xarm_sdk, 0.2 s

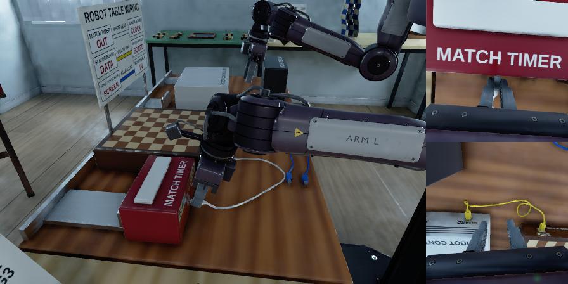R 471 -334 934, 20 4 -98, -20 98 0, 34. L 553 182 825, 30 0 -95, 1 -100 0, 10. Base. Camera 459 613 1216, 12 -86 -50, -99 -14 -1
right.set_servo_cartesian([471.0, -334.2, 933.6, -179.8, 11.7, -168.4])
right.set_gripper_position(261)
left.set_servo_cartesian([553.4, 181.5, 825.0, 179.8, -17.5, 0.5])
left.set_gripper_position(80)
base.move(0.0, 0.0, 0.0)

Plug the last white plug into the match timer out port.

right.set_servo_cartesian([471.2, -334.1, 933.5, -179.9, 11.7, -168.4])
left.set_servo_cartesian([555.5, 181.9, 825.2, 179.8, -17.7, 0.6])
left.set_gripper_position(0)
base.move(-0.1, 0.0, 0.0)
